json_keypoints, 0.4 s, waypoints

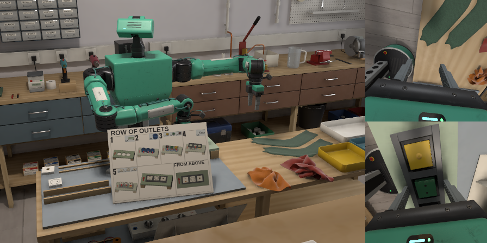R 470 85 90, 0 -1 -100, 100 -8 0, 80. L 436 501 212, 1 -1 -100, 100 -8 1, 64. Base. Camera 2071 -631 942, -84 37 -39, 41 91 0
{"right": {"points": [470.0, 86.1, 210.1, 420.3, 89.2, 90.0, 520.4, 81.2, 90.3]}, "left": {"points": [435.7, 502.6, 331.8, 478.2, 498.1, 212.1, 394.6, 504.9, 211.5]}, "base": [0.0, 0.0, 0.000]}

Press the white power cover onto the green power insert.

{"right": {"points": [469.7, 85.2, 211.3, 411.4, 89.9, 91.1, 528.8, 80.5, 91.5]}, "left": {"points": [435.9, 502.5, 331.6, 478.5, 498.1, 211.9, 394.9, 504.9, 211.4]}}
